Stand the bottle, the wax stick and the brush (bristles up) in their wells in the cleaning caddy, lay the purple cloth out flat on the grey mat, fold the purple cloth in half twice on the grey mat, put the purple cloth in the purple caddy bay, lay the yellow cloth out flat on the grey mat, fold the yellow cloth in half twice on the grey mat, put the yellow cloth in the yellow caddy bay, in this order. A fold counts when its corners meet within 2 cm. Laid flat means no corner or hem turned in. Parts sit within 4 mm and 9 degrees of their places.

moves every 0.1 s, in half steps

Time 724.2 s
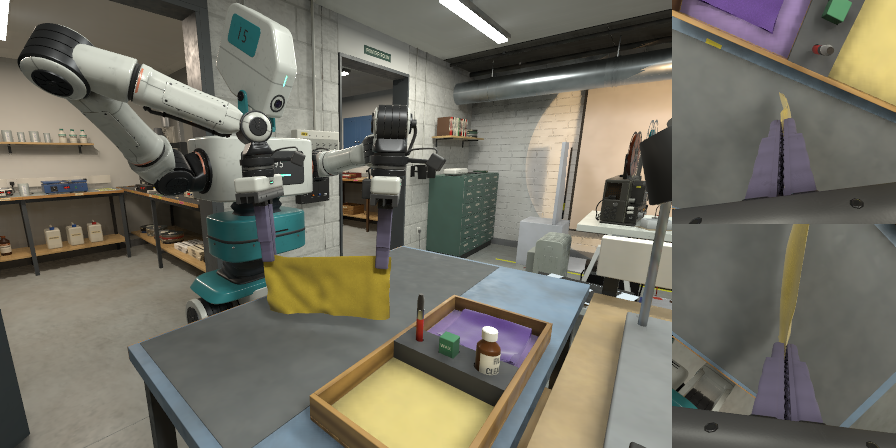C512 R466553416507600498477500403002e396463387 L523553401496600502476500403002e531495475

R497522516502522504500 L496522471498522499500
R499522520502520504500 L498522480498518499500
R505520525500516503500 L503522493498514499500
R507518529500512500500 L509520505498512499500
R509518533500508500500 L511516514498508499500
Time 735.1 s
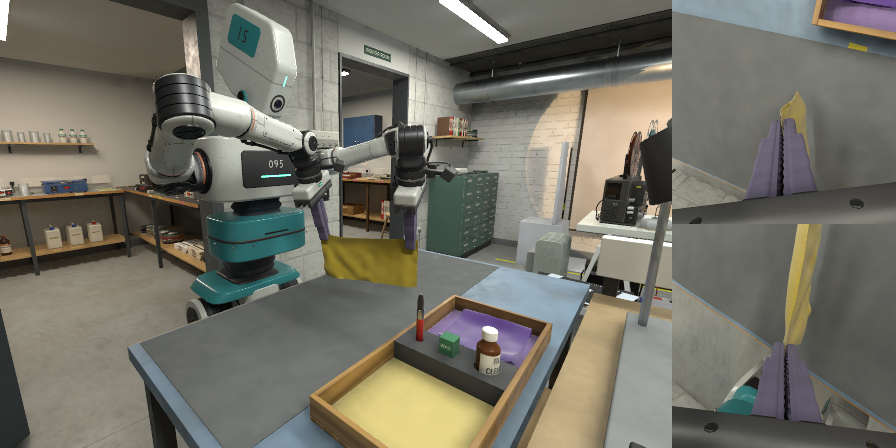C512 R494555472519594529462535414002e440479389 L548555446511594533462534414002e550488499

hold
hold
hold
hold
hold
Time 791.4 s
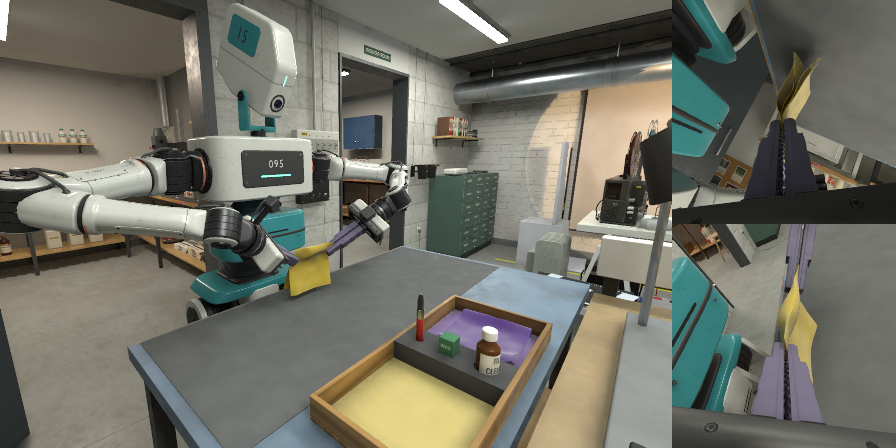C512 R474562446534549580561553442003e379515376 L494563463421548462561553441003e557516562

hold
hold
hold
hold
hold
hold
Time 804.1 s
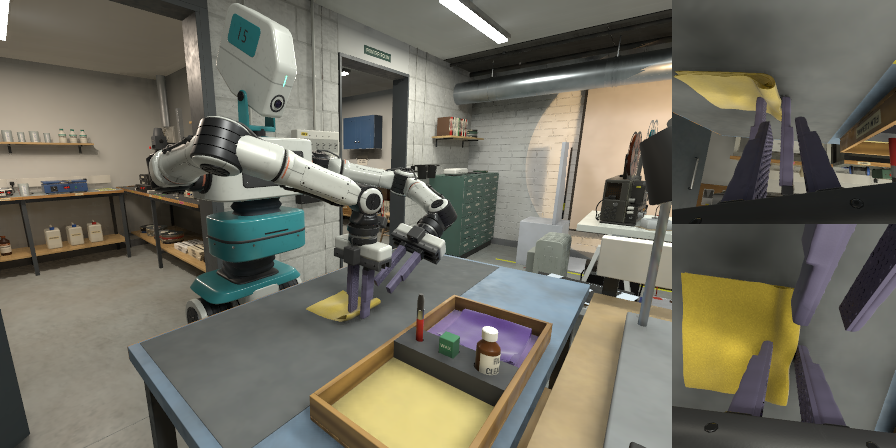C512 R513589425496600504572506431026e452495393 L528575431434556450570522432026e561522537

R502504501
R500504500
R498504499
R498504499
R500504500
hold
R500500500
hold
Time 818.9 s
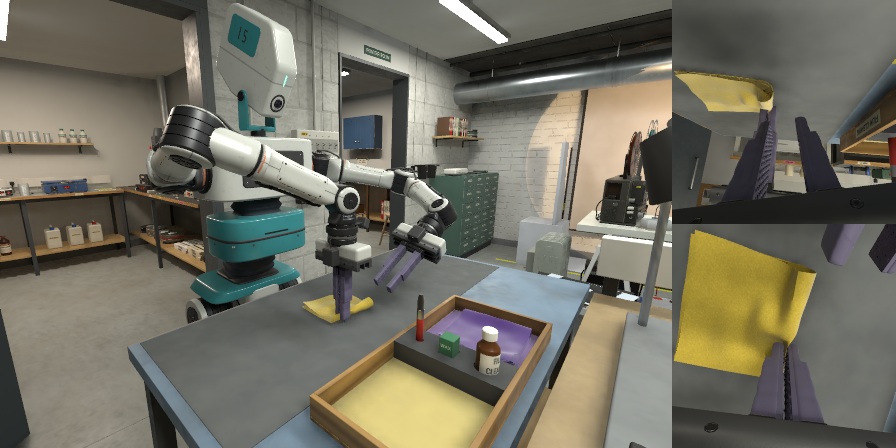C512 R504589421500600501569500428003e444491387 L528574431434556450570522432030e561522538

R500494484500504500500 L508488509500500500540
R501494480500504500500 L510486510500500500540
R502494476499504502500e494492498 L511486512500500500540
R500492474499506502500 L511484512500500500537
R500492474500506500500 L510484513
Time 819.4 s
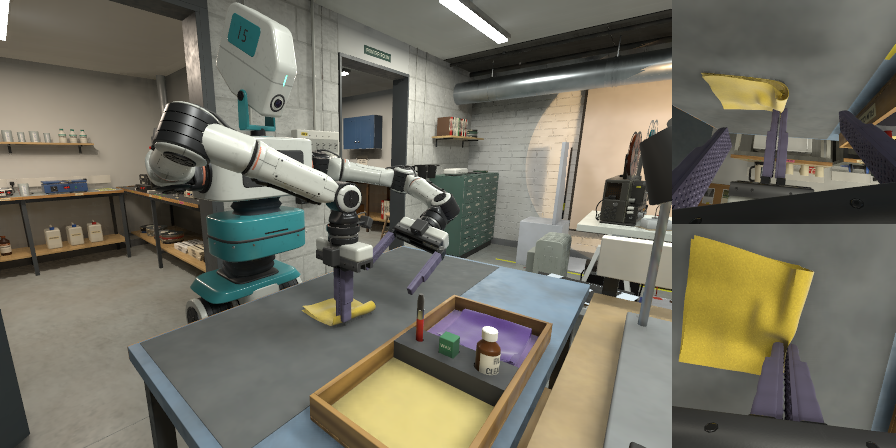C512 R504587415500600500566500425003e442490386 L531570434434556450570521432128e561520541

R497494472500506500500 L510486513
R494494472500506500500 L510486513
R493496471500506500500 L510484516
R492496468500506500500 L510484516
R492496465500508500500 L510484513
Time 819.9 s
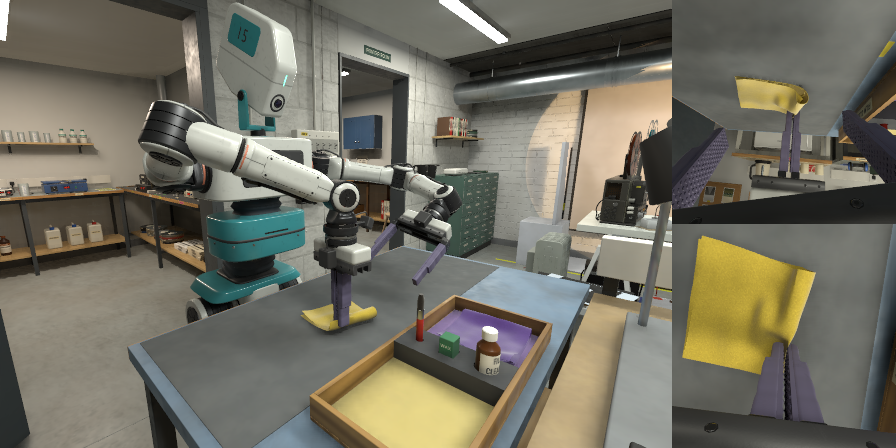C512 R503586408500600500562500422003e437490383 L534567438434556450570521432128e561518544

R494496467500508500500 L510484513
R492496468500508500500 L511486514
R492498468500508500500 L511486514
R491498467499508502500 L511486512
R489496466499506502500 L511486512
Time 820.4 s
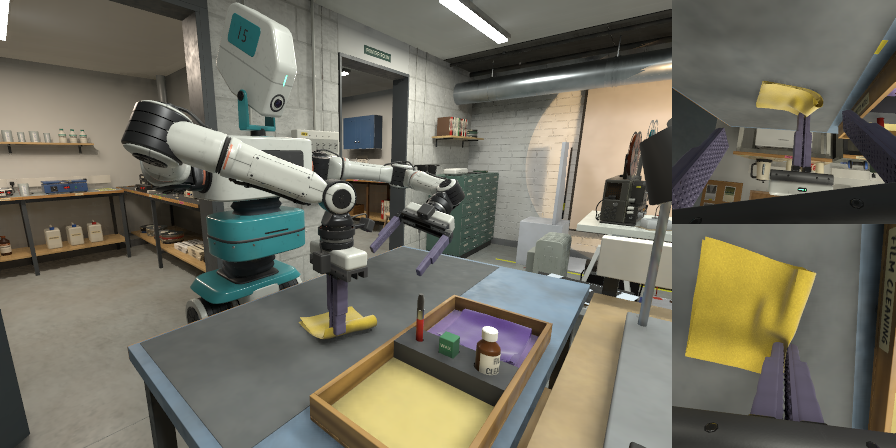C512 R501585398500600501555501417003e433490381 L537562442434556450570521432128e561517548

R492494465498506499500 L510486513
R495494465 L508486512
R494494467 L508488512
R492492468 L509488515
R492490468 L509486515
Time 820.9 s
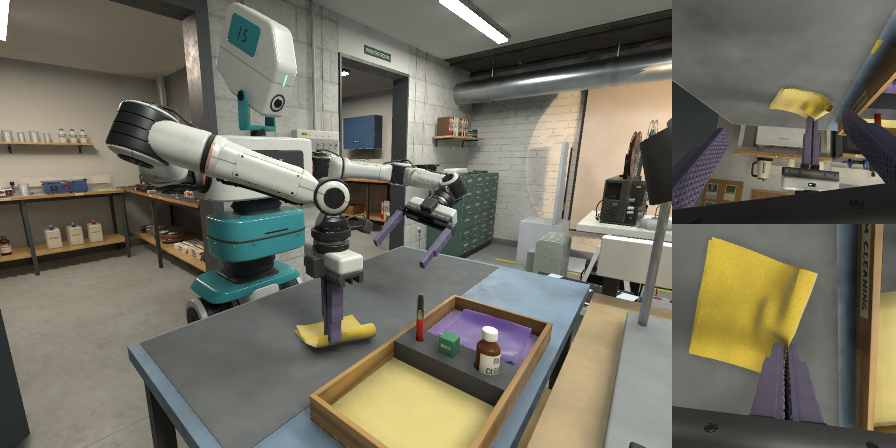C512 R499583389500600500553500415003e428491379 L539559445434556450570521432128e560515551

R491490470 L508486512
R491492472 L507490511
R495494475 L507494511
R497496482 L505496507
R498498490 L503496503
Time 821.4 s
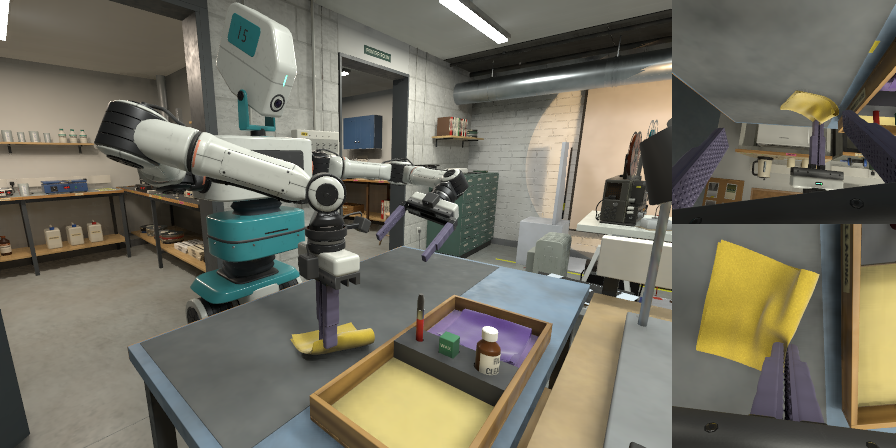C512 R497581381500600500553500415003e425491378 L541556448434556450570521432128e560514553

L502498501e501492498
R500500497e503494503
hold
hold
hold
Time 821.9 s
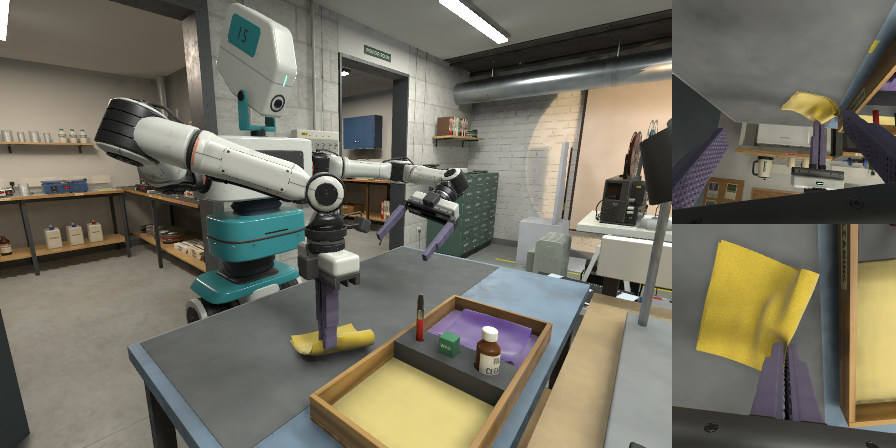C512 R497581380500600500553500415003e425490378 L542556448434556450570521432128e560513553

R500500497500498500500
R499498494500496500500
R497496487502492501500
R497496482502488501500
R496494479500486500500
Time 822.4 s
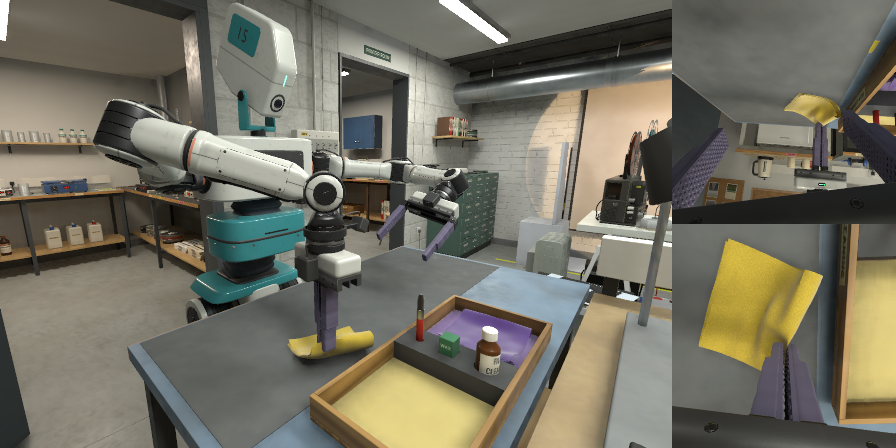C512 R496580377500600501560501420003e425490378 L542556448434556450570521432128e560513553

R498492477498484499500
R499490479498484499500
R501488480500486500500
R505486481500490500500
R508484484500490500500
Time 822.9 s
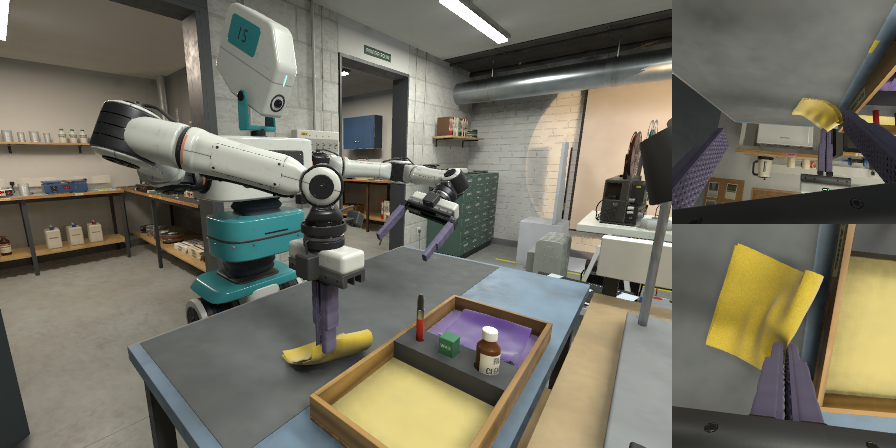C512 R497577371500600500569500428003e424491378 L542556448434556450570521432128e560513553

R507484485500490500500
R507484485500492500500
R507484485500492500500
R507486488500492500500
R505490491
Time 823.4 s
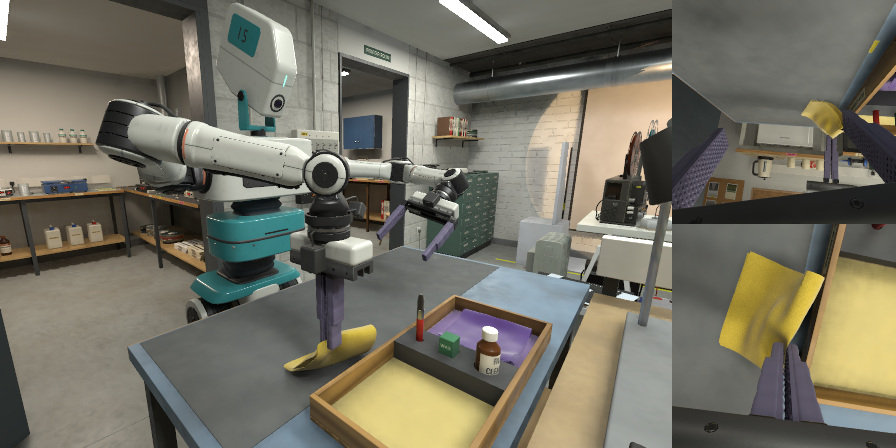C512 R499572368500600501575500434003e425490378 L542556448434556450570521432128e560513553

R501492493499498502500
R501496496
hold
hold
hold
R503500497
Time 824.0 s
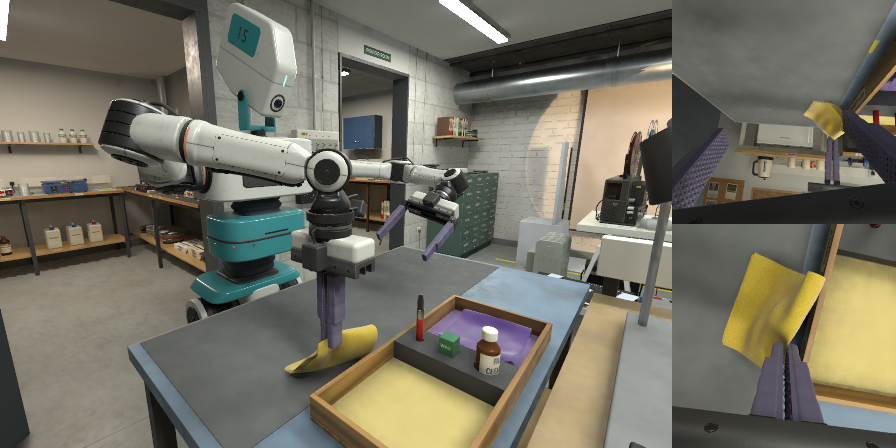C512 R499572367500600500575500434003e426490379 L542556448434556450570521432128e560513553

R506500492500498497500
R510502488
R514502483497500497500
R518500481497500497500
R519498480497498497500
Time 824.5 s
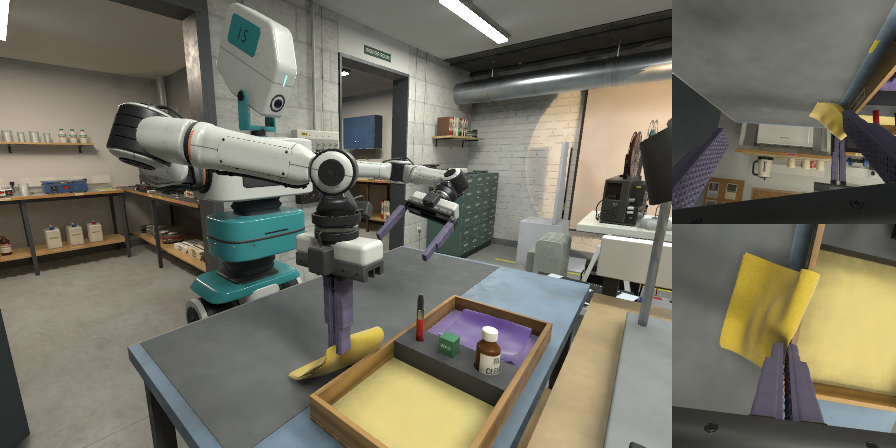C512 R502572363502600499576498435003e429491379 L542556448434556450570521432128e560513553

R520498478497498497500
R522500479495498496500
R522502479495500496500
R520506478495500493500
R520508478495500493500
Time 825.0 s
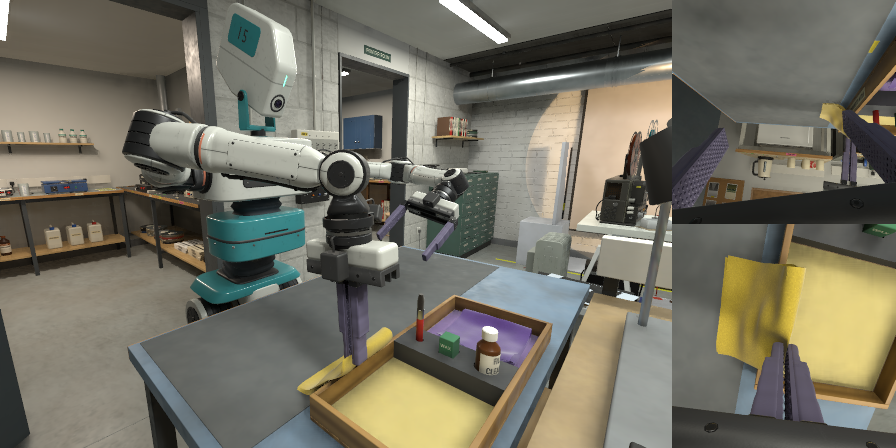C512 R508573357506600495576492436003e433493381 L542556448434556450570521432128e560513553

R520508478494500495500
R522508479494500495500
R521510481494500495500
R518508481495500493500
R518508481495500493500
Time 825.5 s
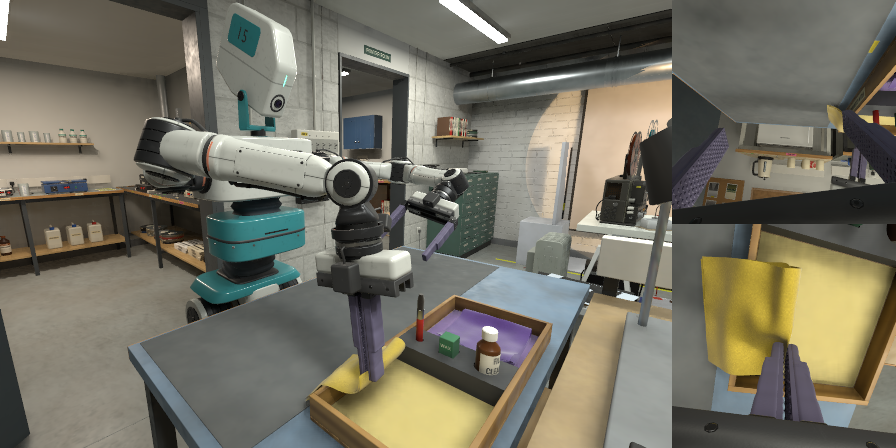C512 R514575351511599490576486436003e436496382 L542556448434556450570521432128e560513553

R518508481495502493500
R517510483494502495500
R514510483494500495500
R513510484495500493500
R510506488497502495500
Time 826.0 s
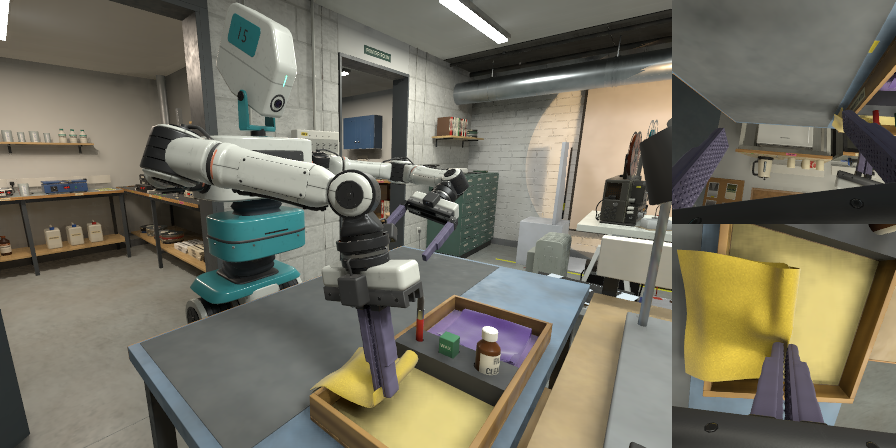C512 R518577347515598486574479437003e438499382 L542556448434556450570521432128e560513553

R506504492497502497500
hold
hold
hold
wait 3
R504500498
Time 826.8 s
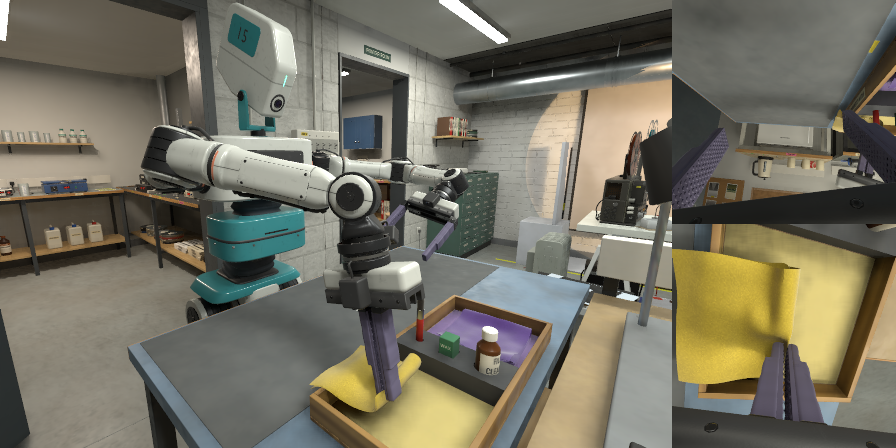C512 R518578346516597484574478436003e438499382 L542556448434556450570521432128e560513553

R505502497500502497500
R511504493498502496500
R514504489497504495500
R519506487495504493500
R519508487495504493500
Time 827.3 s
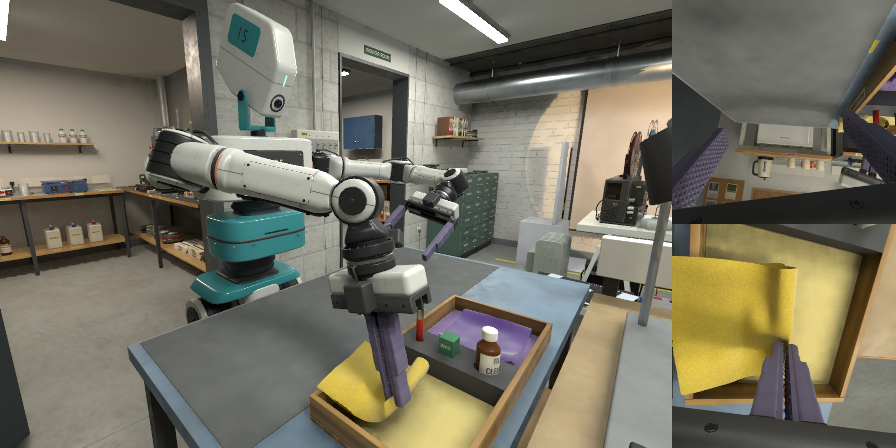C512 R522579344519596482571473435003e440501383 L542556448434556450570521432128e560513553

R519508487495504493500
R519506487495504493500
R514508489495504493500
R513508490495506493500
R513508490497504495500
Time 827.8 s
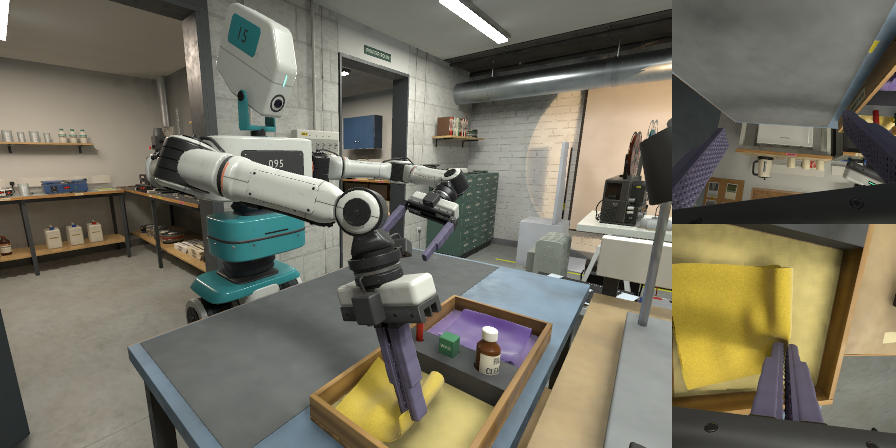C512 R526581341524594477566467433003e442503384 L542556448434556450570521432128e560513553

R514506489497504495500
R514506489497504495500
R513508490497502495500
R512508492498502496500
R510504490497502497500
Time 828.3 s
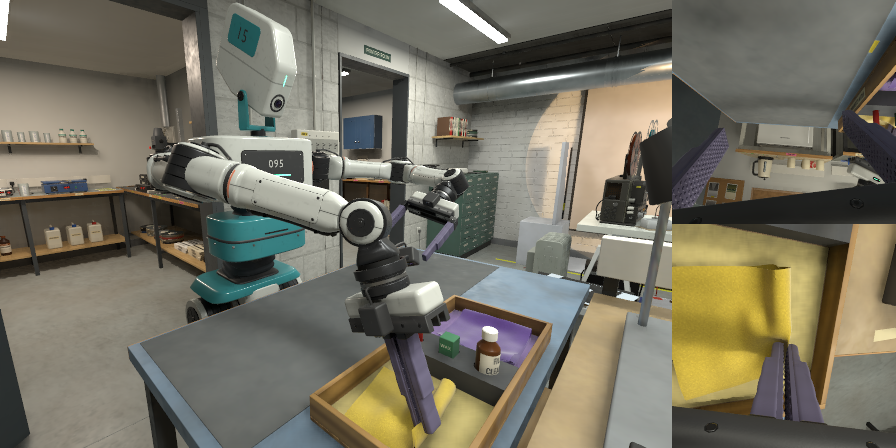C512 R530583338527593474563462432003e444506386 L542556448434556450570521432128e560513553

R512502492497500497500
R510504490497500497500
R508504494
R507502495498500499500
hold
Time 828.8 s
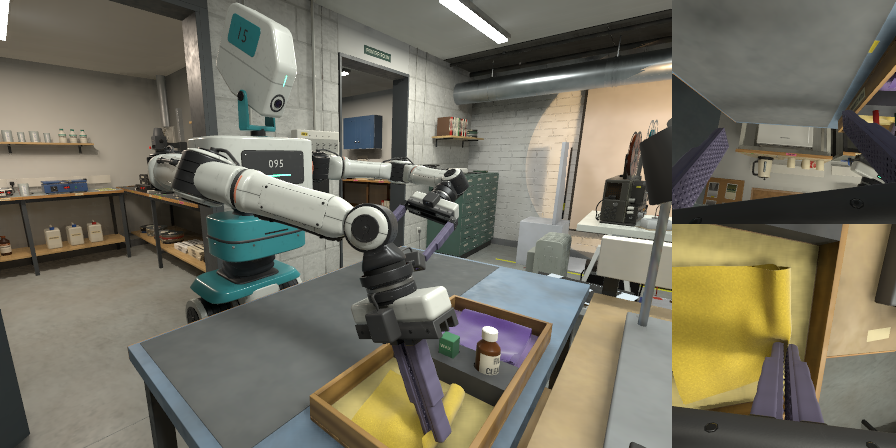C512 R532584336529592472562460433003e447508387 L542556448434556450570521432128e560513553

hold
hold
R498500499500500500515
hold
R500502500
hold
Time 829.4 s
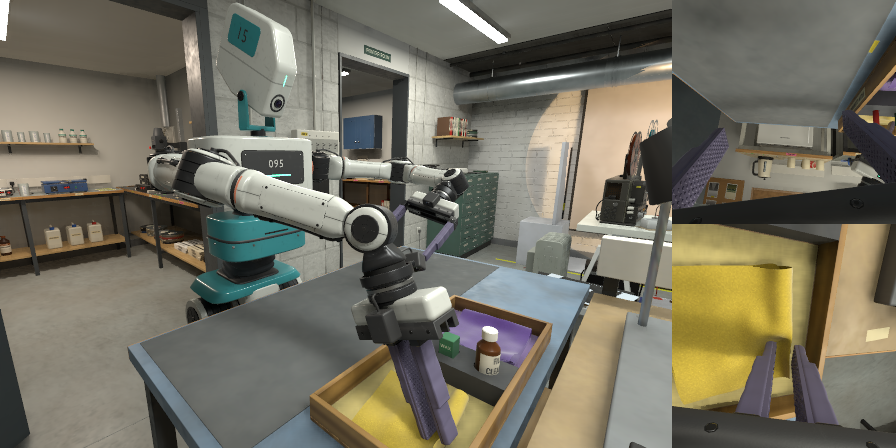C512 R532584336529591472562460433018e447508387 L542556448434556450570521432128e560513553

hold
hold
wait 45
R501498498
R501496498
R502492501
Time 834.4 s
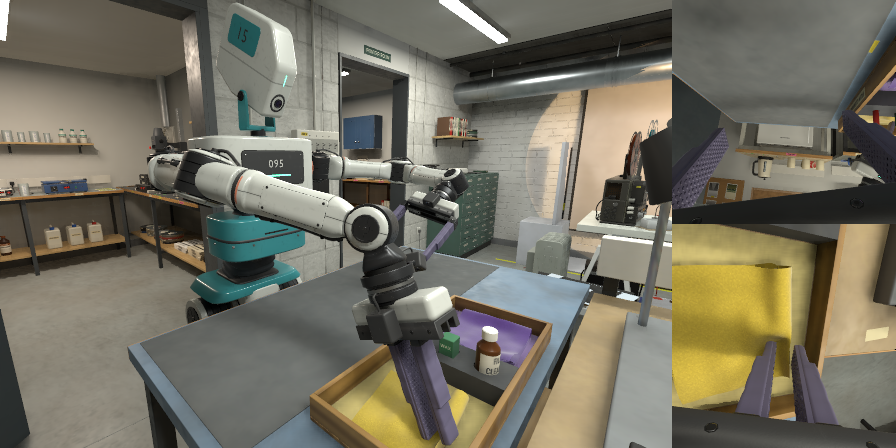C512 R533584335529591472562460433018e447508387 L542556448434556450570521432128e560513553

R502488501498500499500
R501488498
R498488499
R499486502
R497482503
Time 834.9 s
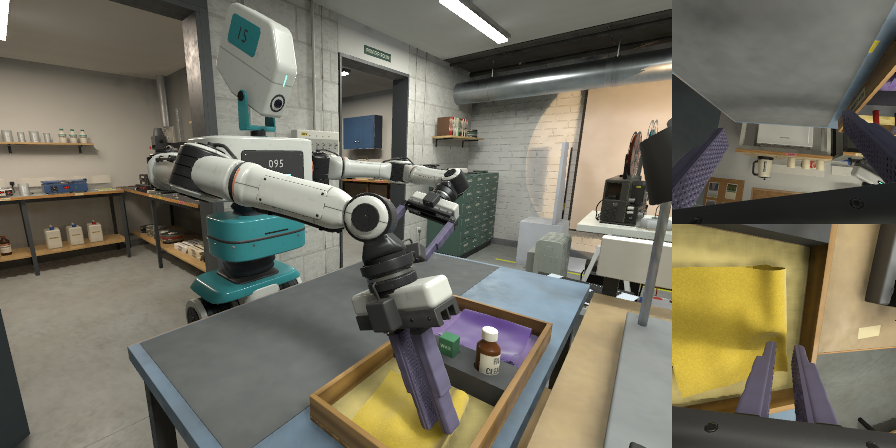C512 R533580336529591471562459433018e446505387 L542556448434556450570521432128e560513553

R496480505
R496478505
R496478505502500501500
R496480505
R496486505e496484499
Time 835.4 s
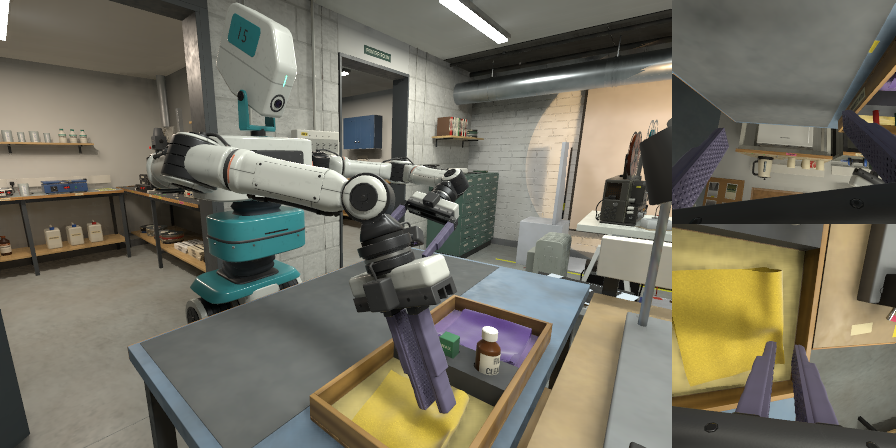C512 R532574337529591472562459433018e444501386 L542556448434556450570521432128e560513553

R499492502
hold
hold
hold
R496498505502500501522
R492494509503500503500
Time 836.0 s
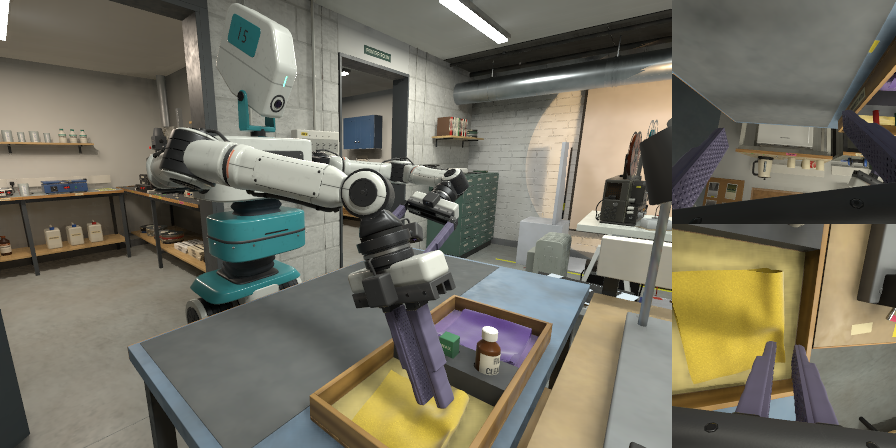C512 R531573338528592472562460432018e444500386 L542556448434556450570521432128e560514553

R487486516503498503500
R483482525505498504500
R476478532506498508500
R471476539508498509500
R472478544506498508500
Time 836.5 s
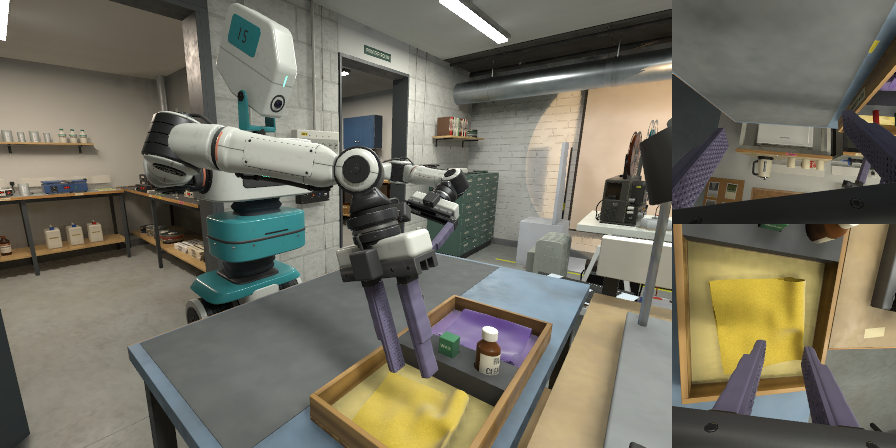C512 R525568346524595478565467432040e439494383 L542556448434556450570521432128e560514553

R471482546506498508500
R470488550506498508500
R471492554506498505500
R473494558506498505500
R474492561505498507500e484474500
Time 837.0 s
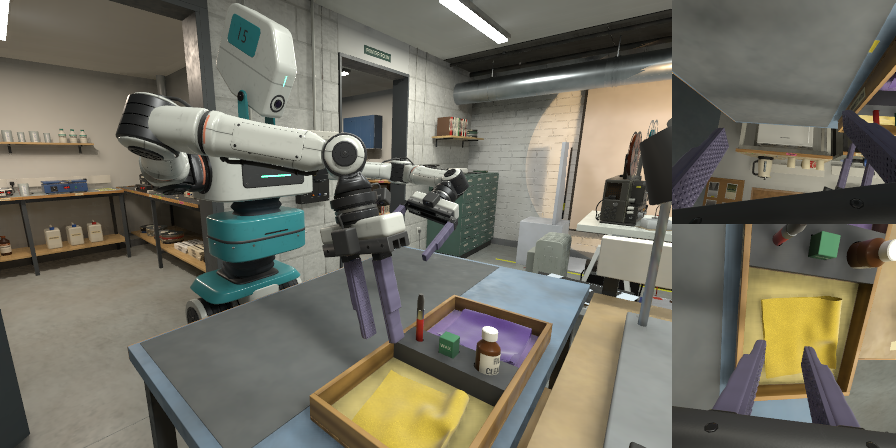C512 R517565361519597483568474432040e431488381 L542556448434556450570521432128e560514553

R472492560505498507500
R470494558505498507500
R472496557506498505500
R475498557506498505500
R479502558
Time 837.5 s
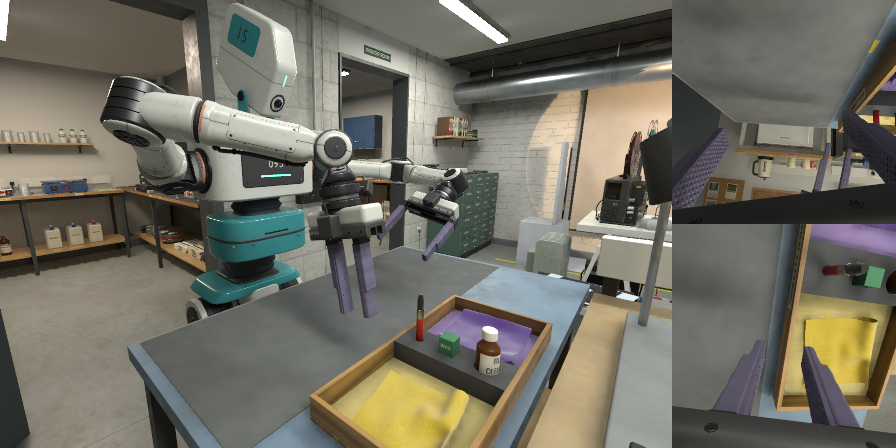C512 R510563376515598486570480432040e426482381 L542556448434556450570521432128e560513553

R483504556503500505500
R484504551
R484504551505500504500e501486506
R483504553505500504500
R481506552505500504500
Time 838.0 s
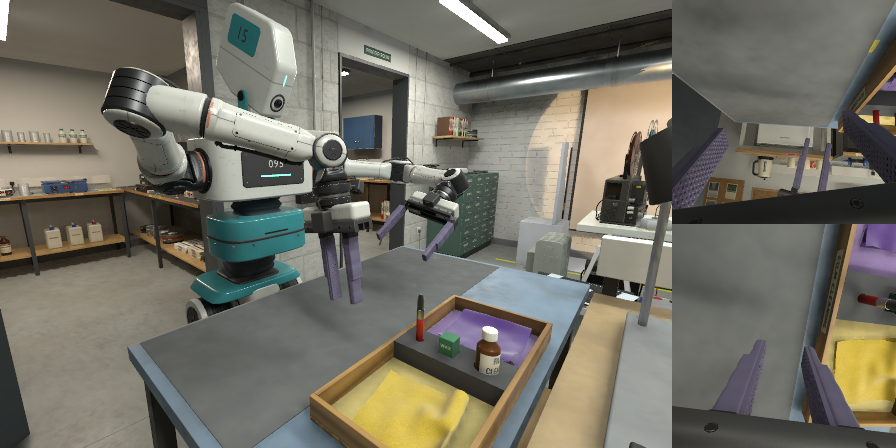C512 R505565392511599489571484431040e426479382 L542556448434556450570521432128e560513553

R483506546
R487504536503500503500
R493502525
R495500516
hold
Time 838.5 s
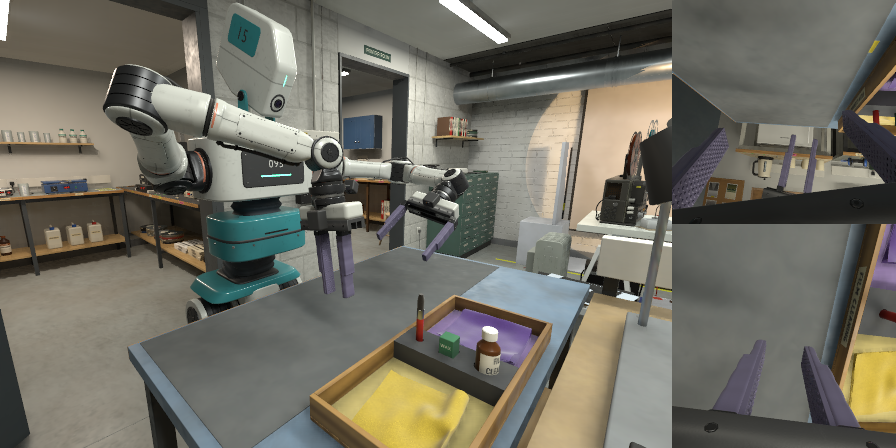C512 R502565400510599491571487431040e427478383 L542556448434556450570521432128e560513553

R499500502
hold
hold
hold
hold
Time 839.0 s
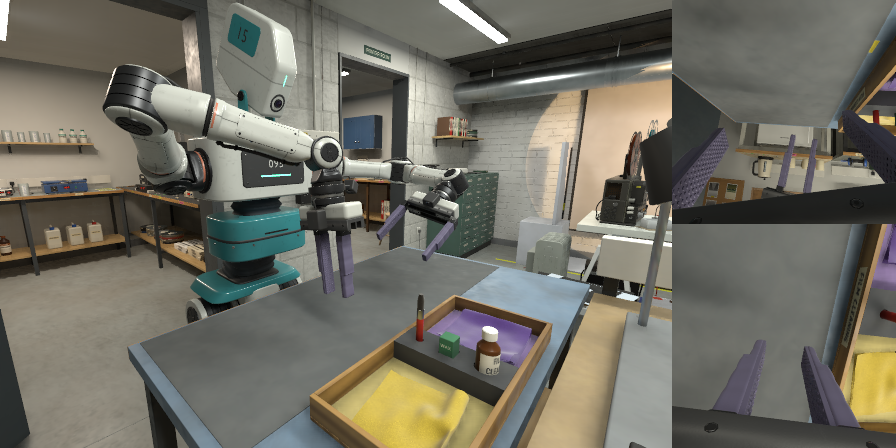C512 R502565400510599491571487431040e427478383 L542556448434556450570521432128e560513553

hold
hold
hold
hold
hold
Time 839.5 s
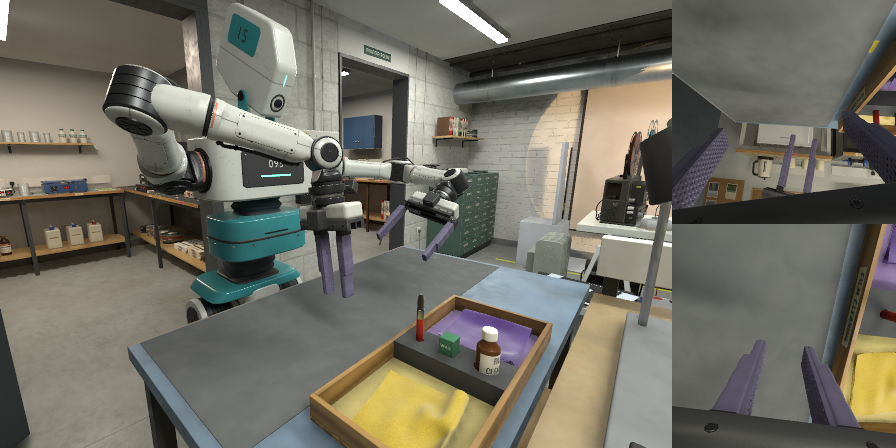C512 R502565400510599491571487431040e427478383 L542556448434556450570521432128e560513553

done
